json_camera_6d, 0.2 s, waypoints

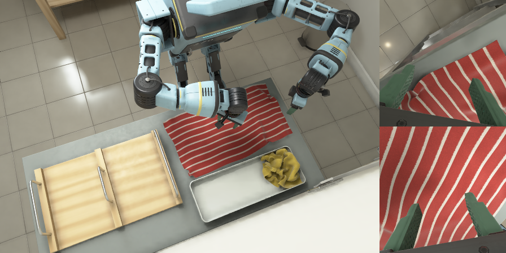R 156 -18 1189, -4 35 94, -89 -44 13, 60. L 446 -98 1248, -4 35 94, -37 87 -34, 76. Base. Camera 1205, 4 -35 -94
{"right": {"position": [0.156, -0.018, 1.189], "rotation": [-0.461, 0.824, -0.330, -0.886, -0.445, 0.128], "gripper": 0.060}, "left": {"position": [0.446, -0.098, 1.248], "rotation": [0.928, 0.359, -0.095, -0.370, 0.866, -0.335], "gripper": 0.076}, "base": [0.000, 0.000, 0.000]}

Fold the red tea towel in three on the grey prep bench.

{"right": {"position": [0.179, -0.047, 1.204], "rotation": [-0.341, 0.875, -0.344, -0.939, -0.333, 0.084], "gripper": 0.055}, "left": {"position": [0.445, -0.083, 1.242], "rotation": [0.876, 0.462, -0.136, -0.480, 0.816, -0.321], "gripper": 0.071}, "base": [0.000, 0.000, 0.000]}
